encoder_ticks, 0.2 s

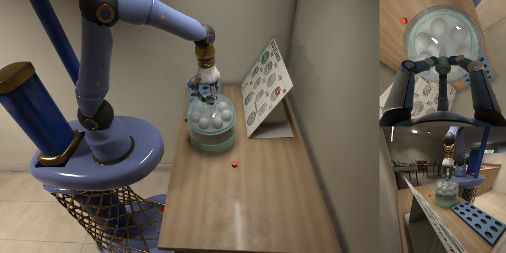R joints -6 18 30 111 -11 54 -76, 408 213 220, 0 -1 -100, -47 88 -1, 25, tips 0 -19 146, 18 10 146, -19 11 146. Torso joints 565. Base. Camera 518 -543 780, -20 72 -67, 98 15 -13
1975,2256,2387,3311,1917,2661,1183,25,0,-19,146,18,10,146,-19,11,146,565,0,0,2048

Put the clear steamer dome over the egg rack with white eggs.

1974,2260,2386,3310,1915,2658,1184,10,0,-1,137,-6,-3,131,4,-2,132,565,0,0,2048
